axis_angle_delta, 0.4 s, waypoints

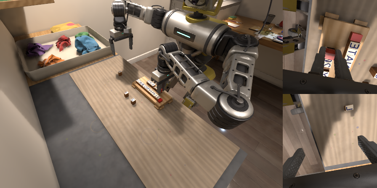R 280 -277 132, 0 0 -100, 100 1 0, 110. L 272 55 58, 0 0 -100, 100 1 0, 19. Base. Camera 640 348 513, -43 -53 -73, -78 62 2

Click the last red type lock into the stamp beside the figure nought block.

right position: 0.0 0.0 0.0; rotation: 0.83 0.21 -0.52 0.2
left position: 0.0 0.0 -0.5; rotation: -0.52 0.33 -0.79 0.2; gripper: 0.0
base: 0.0 0.0 0.0
